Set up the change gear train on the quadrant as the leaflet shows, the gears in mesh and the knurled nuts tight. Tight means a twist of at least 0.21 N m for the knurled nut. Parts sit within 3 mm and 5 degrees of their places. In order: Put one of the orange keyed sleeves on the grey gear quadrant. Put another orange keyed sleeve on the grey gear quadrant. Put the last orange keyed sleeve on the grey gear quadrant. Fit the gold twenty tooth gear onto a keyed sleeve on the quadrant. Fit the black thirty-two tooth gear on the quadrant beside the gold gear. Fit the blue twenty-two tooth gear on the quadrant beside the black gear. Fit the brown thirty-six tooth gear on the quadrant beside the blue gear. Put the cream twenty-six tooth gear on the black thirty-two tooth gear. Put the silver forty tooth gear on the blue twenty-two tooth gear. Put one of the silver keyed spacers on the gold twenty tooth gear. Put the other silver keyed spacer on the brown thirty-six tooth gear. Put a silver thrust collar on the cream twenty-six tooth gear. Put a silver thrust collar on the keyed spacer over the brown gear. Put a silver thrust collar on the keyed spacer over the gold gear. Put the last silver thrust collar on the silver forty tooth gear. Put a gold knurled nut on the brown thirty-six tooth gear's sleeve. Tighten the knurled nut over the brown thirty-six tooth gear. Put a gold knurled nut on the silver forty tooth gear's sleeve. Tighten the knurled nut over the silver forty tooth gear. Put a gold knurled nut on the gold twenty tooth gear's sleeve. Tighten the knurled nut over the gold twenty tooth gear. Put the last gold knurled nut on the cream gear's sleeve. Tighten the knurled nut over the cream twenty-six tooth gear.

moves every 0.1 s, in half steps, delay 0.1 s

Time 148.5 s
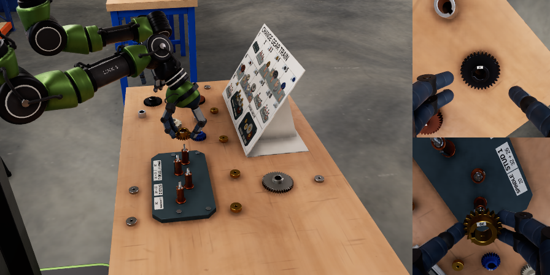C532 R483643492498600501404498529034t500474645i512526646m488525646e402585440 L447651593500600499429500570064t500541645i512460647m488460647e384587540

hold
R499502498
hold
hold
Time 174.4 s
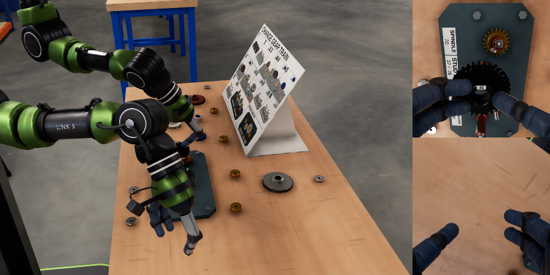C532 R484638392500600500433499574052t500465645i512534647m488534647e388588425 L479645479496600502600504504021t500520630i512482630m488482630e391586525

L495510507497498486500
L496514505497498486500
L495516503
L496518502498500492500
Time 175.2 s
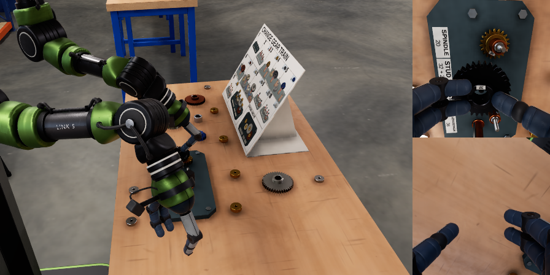C532 R484638392500600500433499574052t500465645i512534647m488534647e389588425 L479650480505600500600495504020t500519629i512482631m488482630e386587528

hold
hold
L498498501
hold
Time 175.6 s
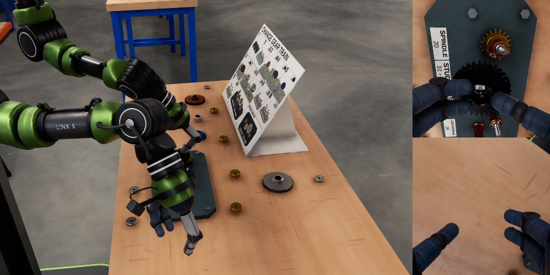C532 R484638392500600500433499574052t500465645i512534647m488534647e389588425 L479652480505600500600495504020t500519629i512481631m488482630e386587528

hold
L500498500500498504500
L502498499499498507500
L504498498501498511500
L504500498501500511500
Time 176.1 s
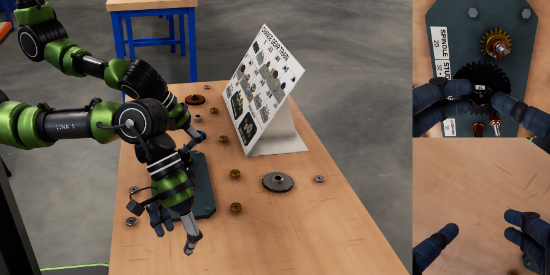C532 R484638392500600500433499574052t500465645i512534647m488534647e388588425 L479652480503600499600497505020t500519629i512481631m488482630e387587527

L502500499500500509500
hold
hold
hold
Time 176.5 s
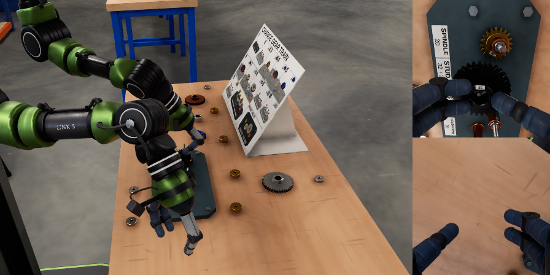C532 R484638392500600500433499574052t500465645i512534647m488534647e388588425 L480652479499600500600501505020t500519629i512481631m488482630e390586526

Lt500492496
hold
hold
L496498502
L495500503
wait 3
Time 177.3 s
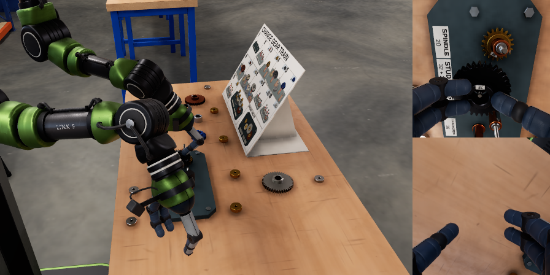C532 R484638392500600500433499574052t500465645i512534647m488534647e388588425 L479652479498600500600502505020t500519629i512482631m488482630e390586526

hold
L496500502
L496502500
L496504502
L498504501
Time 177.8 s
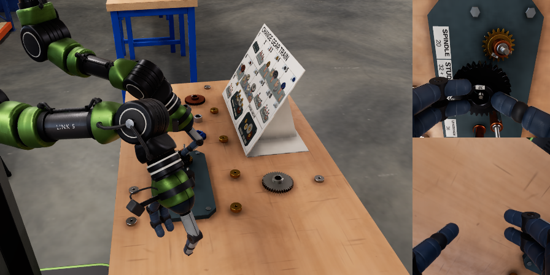C532 R484638392500600500433499574052t500465645i512534647m488534647e388588425 L479653479498600500600502505020t500519629i512482631m488482630e390586526

L498504501
L498504501
L498504501
L499504503
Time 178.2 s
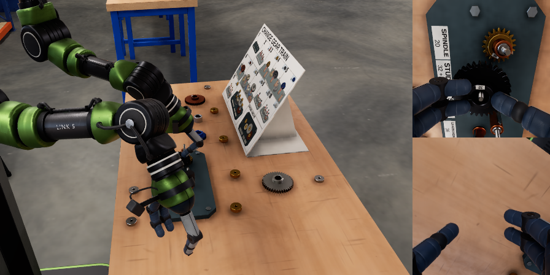C532 R484638392500600500433499574052t500465645i512534647m488534647e388588425 L479654479498600500600502505020t500519629i512482631m488482630e390586526

Lt500492497i500509495
hold
hold
L496500502500498500500
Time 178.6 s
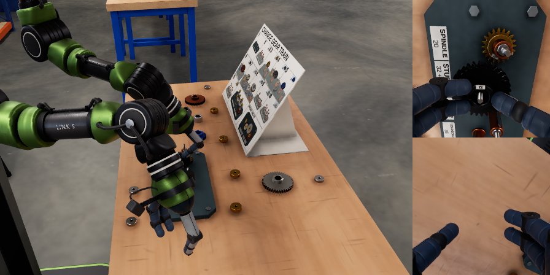C532 R484638392500600500433499574052t500465645i512534647m488534647e388588425 L479655479498600500600502505020t500519629i512482631m488482630e390586526

L496506502500496500500
L496510500500494500500
L496516500500494500500
L496518502500494500500
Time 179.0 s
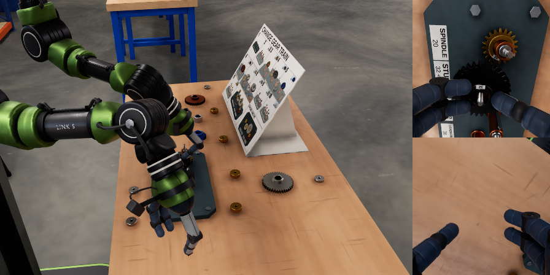C532 R484638392500600500433499574052t500465645i512534647m488534647e388588425 L479656479498600500600502507020t500519629i512482631m488482630e390586525

L496520502500492500500
L495516503
L496512502500494500500
hold
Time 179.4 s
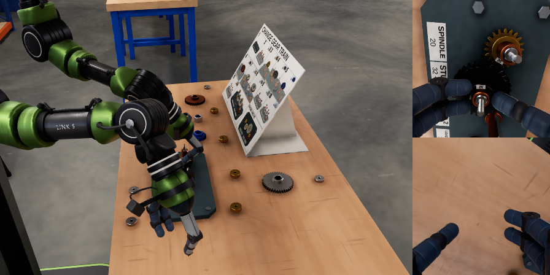C532 R484638392500600500433499574052t500465645i512534647m488534647e388588425 L479659479498600500599502511020t500519629i512482630m488482630e391586525

hold
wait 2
L496500502
L496502502
L496504502
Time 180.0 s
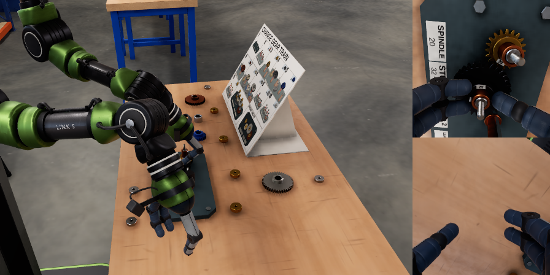C532 R484638392500600500433499574052t500465645i512534647m488534647e388588425 L479660479498600500599502512020t500519629i512482630m488482630e391586524

L496506502
L496508502
L496508502
L496508502499498498500
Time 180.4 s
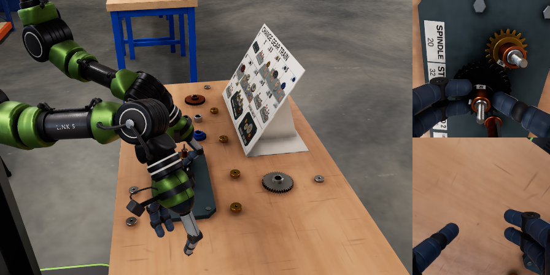C532 R484638392500600500433499574052t500465645i512534647m488534647e388588425 L479661479498600500599502512020t500519629i512482630m488482630e391586524

L496508502
hold
L499504503
hold
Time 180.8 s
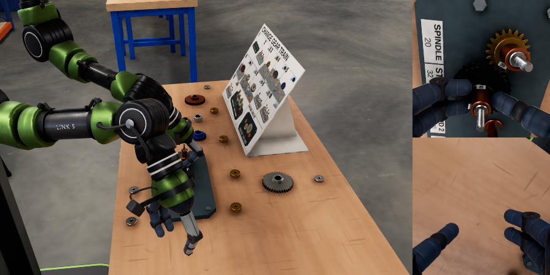C532 R484638392500600500433499574052t500465645i512534647m488534647e388588425 L479662479499600499599501513020t500519629i512482630m488482630e391586524

hold
hold
hold
Lt500495498i500504498m500504498
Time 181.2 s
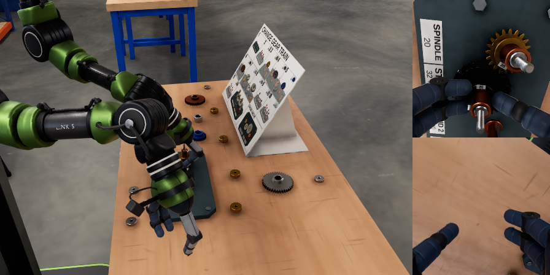C532 R484638392500600500433499574052t500465645i512534647m488534647e388588425 L479663479499600499599501513020t500519629i512482630m488482630e392585524

Lt500501500i500501500m500501500
Lt500502500i500499500m500499500
Lt500503500i500497500m500497500
Lt500504500i500496500m500496500
Lt500506500i500493500m500493500
hold
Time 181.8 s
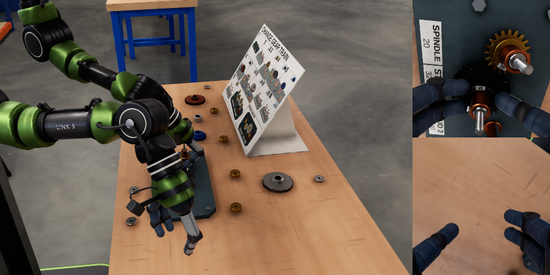C532 R484638392500600500433499574052t500465645i512534647m488534647e389588425 L479663480499600499599501513027t500523630i512479631m488479630e392585524

hold
hold
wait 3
L498484501
L498468501
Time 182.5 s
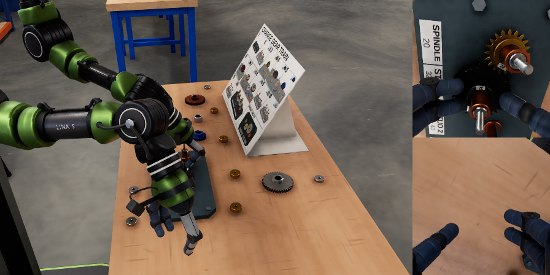C532 R484638392500600500433499574052t500465645i512534647m488534647e389588425 L479663480499600499599501513036t500527630i512474631m488474630e392585524

L498444501
L499426503
L498412501
L499408503501498502500
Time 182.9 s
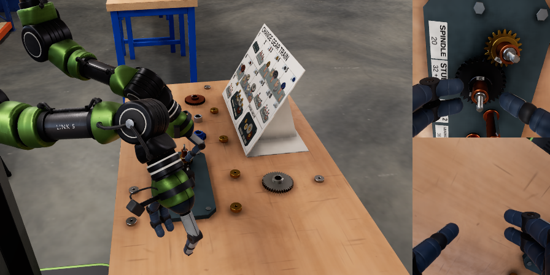C532 R484638392500600500433499574052t500465645i512534647m488534647e389588425 L479656480499600499599501513036t500527630i512474631m488474630e390586525

L501418520501488502500
L506436537501476502500
L508460554502466499500
L509480561502460499500
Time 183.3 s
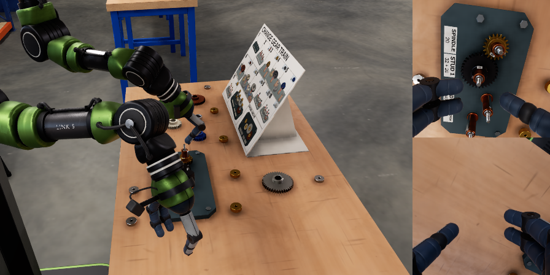C532 R484638392500600500433499574052t500465645i512534647m488534647e389588425 L480643482498600499598502518036t500527630i512474631m488474630e390586526

L511492564502458499500
L514496565500456500500
L514498565500456500500
L514502565502456499500
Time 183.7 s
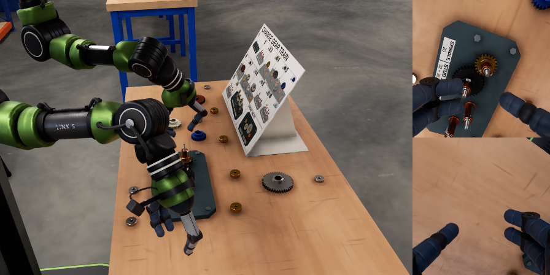C532 R484638392500600500433499574052t500465645i512534647m488534647e389588425 L482641491499600499592501539036t500527630i512474631m488474630e390586527

L513504563502458499500
L513506563502458499500
L511506564500458500500
L512506566502456499500
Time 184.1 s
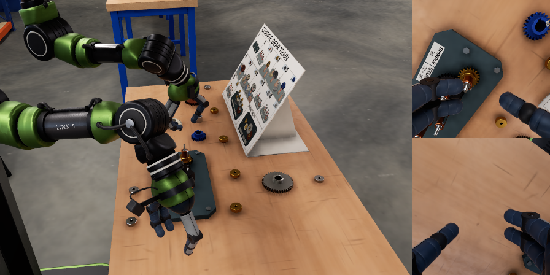C532 R484638392500600500433499574052t500465645i512534647m488534647e389588425 L484641501499600499580501560036t500527630i512474631m488474630e391586528

L512504566502456499500
L514504565502458499500
L516504564500458500500
L518504563501458502500
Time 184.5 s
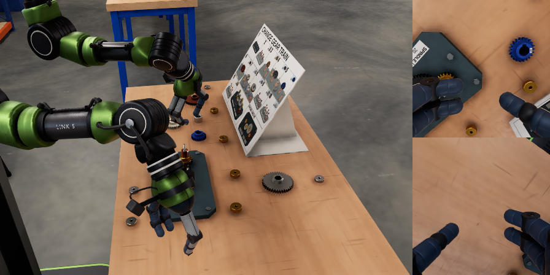C532 R484638392500600500433499574052t500465645i512534647m488534647e388588425 L487642512500600499564501577036t500527630i512474631m488474630e394585528

L518506563501456502500
L516510564503456501500
L516520564502458499500
L512536561502460499500
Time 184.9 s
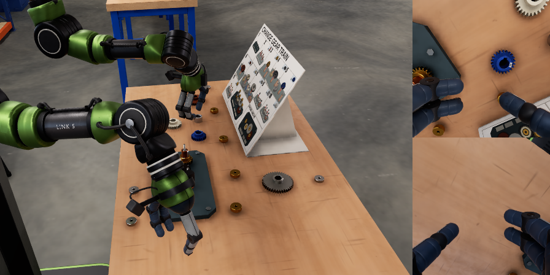C532 R484638392500600500433499574052t500465645i512534647m488534647e388588425 L490643521499600499544501590036t500527630i512474631m488474630e399584529

L508556550502466499500
L504574538500476500500
L500576525500486500500
L499568514
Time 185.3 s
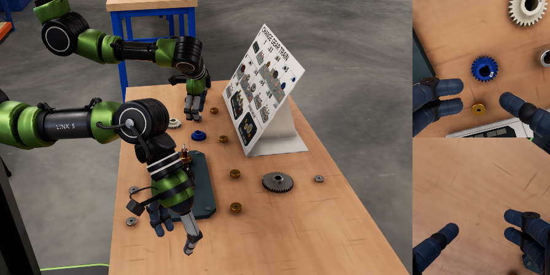C532 R484638392500600500433500574052t500465645i512534647m488534647e388588425 L492651530499600500526501597036t500527630i512474631m488474630e403583530

L497556506
L497544504
L496530502
L498518501
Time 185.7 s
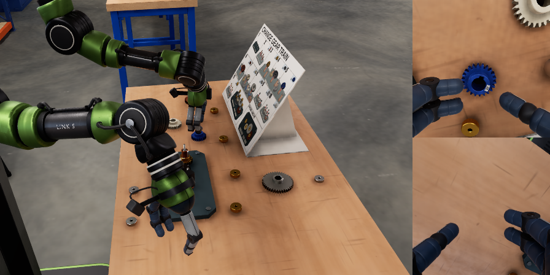C532 R484638392500600500433500574052t500465645i512534647m488534647e388588425 L492661532499600500523501597036t500527630i512474631m488474630e406582530

hold
L498504501
hold
hold
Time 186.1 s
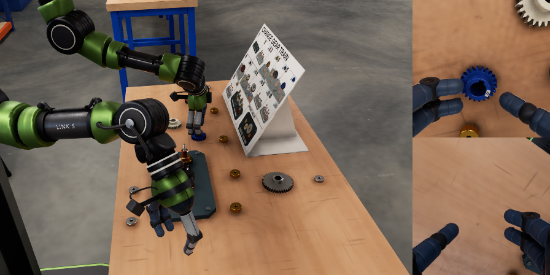C532 R484638392500600500433499574052t500465645i512534647m488534647e388588425 L492664532499600500523501597036t500527630i512474631m488474630e406582529

hold
L497502499t500499500i500501500m500501500
L496504497t500495498i500503499m500503499
L497508495t500498499i500501500m500501500
L497512495t500495498i500504499m500504499
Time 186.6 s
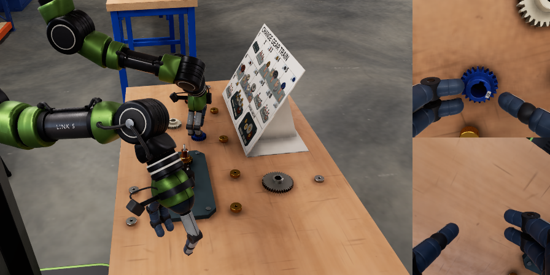C532 R484638392500600500433499574052t500465645i512534647m488534647e388588425 L492664531499600500523501597032t500525629i512475630m488476630e406582529

L498514496t500499501i500502501m500502501
L500514500t500497499i500502499m500502499
L499512503t500501501i500500501m500500501
L499512503t500501501
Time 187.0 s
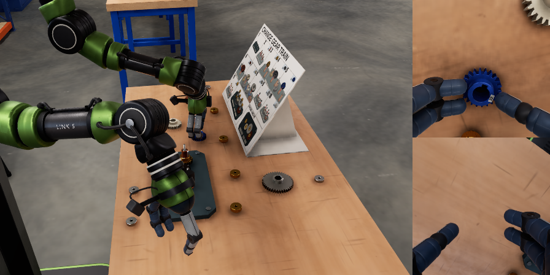C532 R484638392500600500433500574052t500465645i512534647m488534647e388588425 L492667531499600500523501597028t500522628i512478630m488478630e407582529

L499510503
hold
L498504501
hold
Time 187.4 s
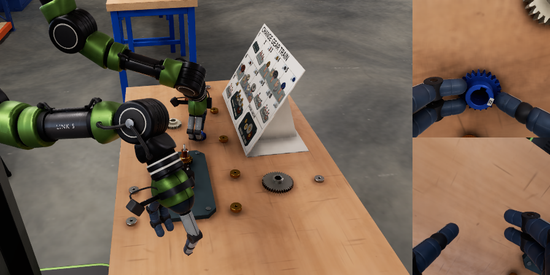C532 R484638392500600500433500574052t500465645i512534647m488534647e388588425 L492668531499600500523500597029t500523629i512477631m488477631e408581529

hold
Lt500501501
hold
Li500501500
Lt500497501i500505500m500505500
Lt500496501
Li500505500m500505500
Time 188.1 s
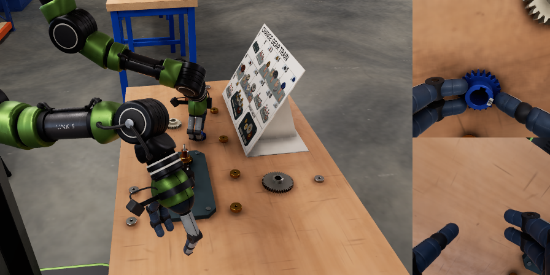C532 R484638392500600500433500574052t500465645i512534647m488534647e389588425 L492668531499600500523500597026t500522629i512479631m488479631e408581529

Lt500500501i500501499m500501499
Lt500497498i500504498m500502498
Lt500494496i500506497m500505497
Lt500491495i500507496m500506497
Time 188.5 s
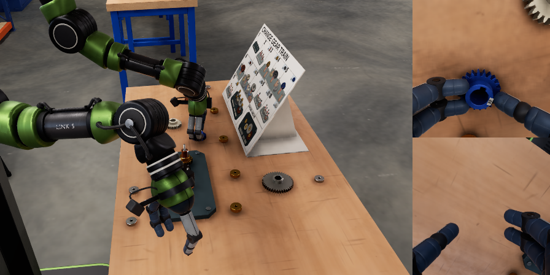C532 R484638392500600500433500574052t500465645i512534647m488534647e389588425 L492668531499600500523500597023t500521629i512480631m488481630e408581529

Lt500493497i500507497
Lm500506498
Lt500494498
L498498501
L498496501
L498492501
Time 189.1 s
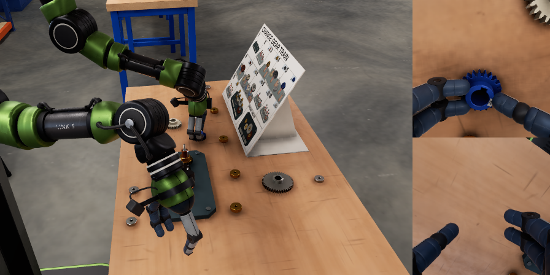C532 R484638392500600500433500574052t500465645i512534647m488534647e388588425 L492668531499600500523500597021t500520628i512480630m488482630e408581529

L498486501t500497499i500504498m500504498
L497482499
L496480500
L494478501
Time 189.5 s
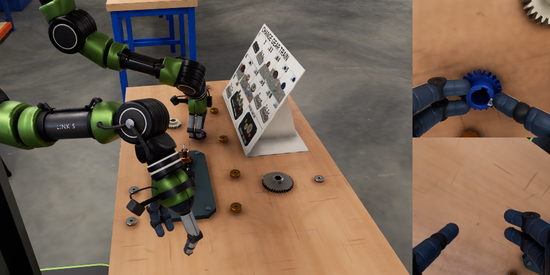C532 R484638392500600500433499574052t500465645i512534647m488534647e388588425 L492666531499600500523501597022t500520628i512480630m488482630e408582529

L495478503
L497480504
L499484503
hold
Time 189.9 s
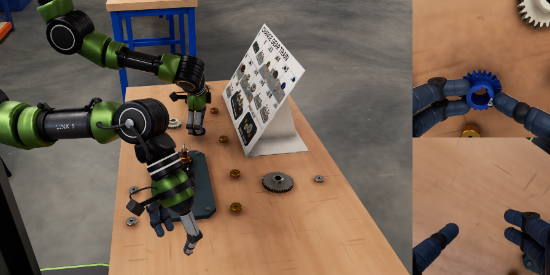C532 R484638392500600500433499574052t500465645i512534647m488534647e388588425 L491663531499600500523501597022t500520628i512480630m488482630e406582529

L498494501
hold
hold
L499492494500504500500
L499486485500508500500
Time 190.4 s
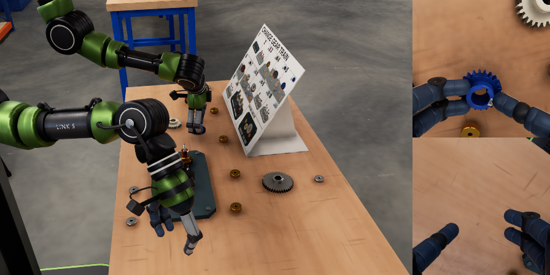C532 R484638392500600500433499574052t500465645i512534647m488534647e388588425 L492662531499600500523501597022t500520628i512480630m488482630e406582529

L498480474500514500500
L496474466500518500500
L493472461500522500500
L494470458499524498500
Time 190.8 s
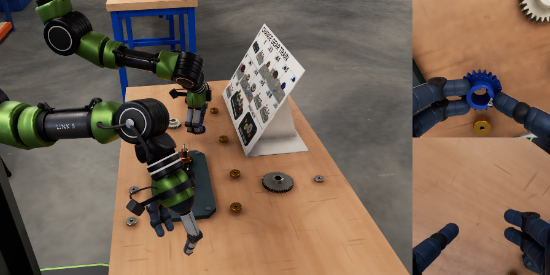C532 R484638392500600500433499574052t500465645i512534647m488534647e388588425 L491659527499600500530500595022t500520628i512480630m488482630e405583529

L493470456499524498500
L494468455499524498500
L494466455500524500500
L493466456500524500500
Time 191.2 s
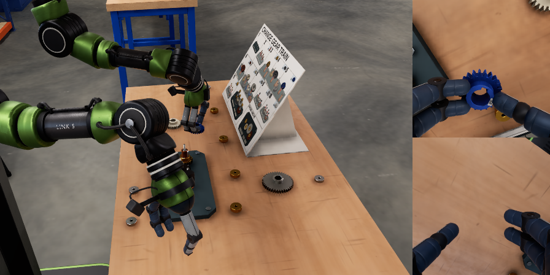C532 R484638392500600500433499574052t500465645i512534647m488534647e388588425 L491654520500600500543500590022t500520628i512480630m488482630e401584528

L493466456500524500500
L494466454500524500500
L496466454500524500500
L497468456500526500500
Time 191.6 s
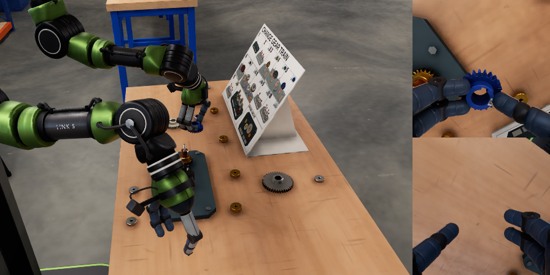C532 R484638392500600500433499574052t500465645i512534647m488534647e388588425 L490649513500600500554500584022t500520628i512480630m488482630e399584527

L495472457500526500500
L494476455500526500500
L494478454497526499500
L494480451497528499500
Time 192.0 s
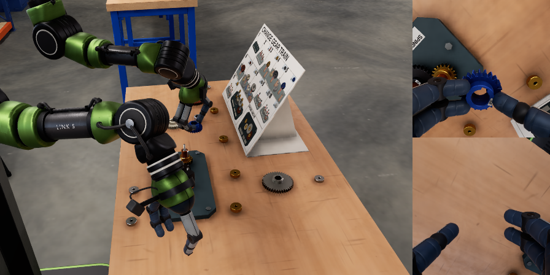C532 R484638392500600500433499574052t500465645i512534647m488534647e388588425 L490645506500600501565500576022t500520628i512480630m488482630e398584526

L494482451499528498500
L493486449500528500500
L495490448500530500500
L495494448500530500500
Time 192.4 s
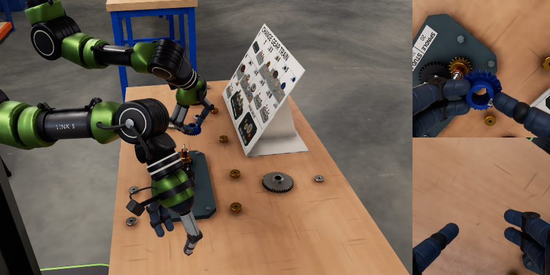C532 R484638392500600500433499574052t500465645i512534647m488534647e388588425 L489643498500600500576500565022t500520628i512480630m488482630e397584524

L493498449500530500500
L493498449499530498500
L493500447497530499500
L493500447497530499500
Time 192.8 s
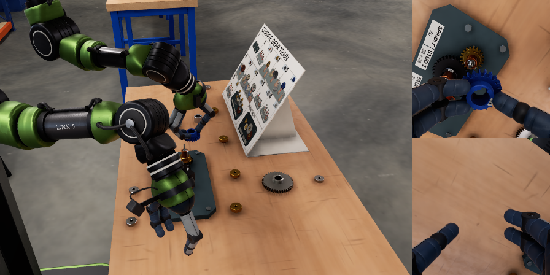C532 R484638392500600500433499574052t500465645i512534647m488534647e388588425 L489642489500600500586500551022t500520628i512480630m488482630e397584523

L493498449498530501500
L496496450500530500500
L496496450500530500500
L495496448499530498500
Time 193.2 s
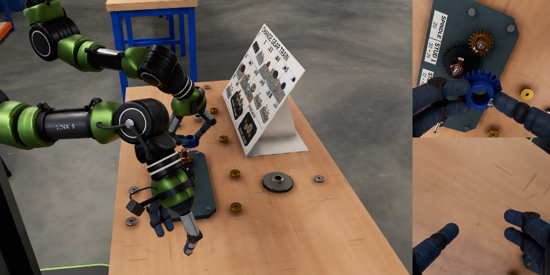C532 R484638392500600500433499574052t500465645i512534647m488534647e388588425 L488642481500600500593500536022t500520628i512480630m488482630e398584521

L497498447499528498500
L496498446499530498500
L496498446500530500500
L495498448500528500500
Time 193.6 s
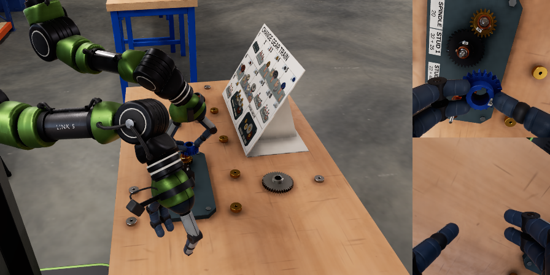C532 R484638392500600500433499574052t500465645i512534647m488534647e388588425 L488642472500600500598500521022t500520628i512480630m488482630e399583519

L494504455498524501500
L494512467498518501500
L495516482
L495516491499506498500
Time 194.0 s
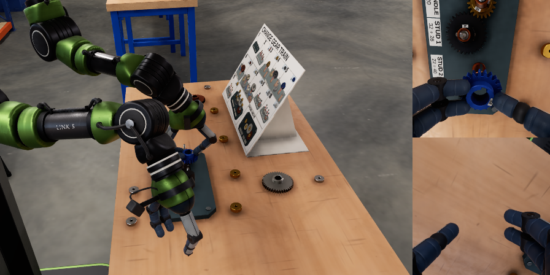C532 R484638392500600500433499574052t500465645i512534647m488534647e388588425 L487643465500600500600500508022t500520628i512480630m488482630e400582516

L496514500
L496510502
hold
hold
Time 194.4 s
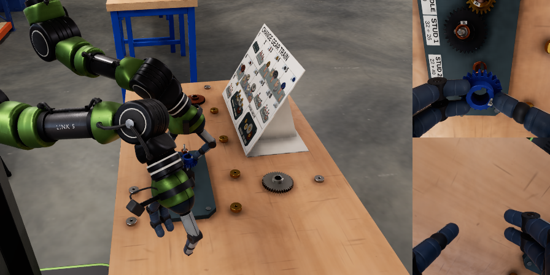C532 R484638392500600500433499574052t500465645i512534647m488534647e388588425 L487645465500600500600500506022t500520628i512480630m488482630e400582516

L498500501
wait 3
L499504503
L498508501
L498514501
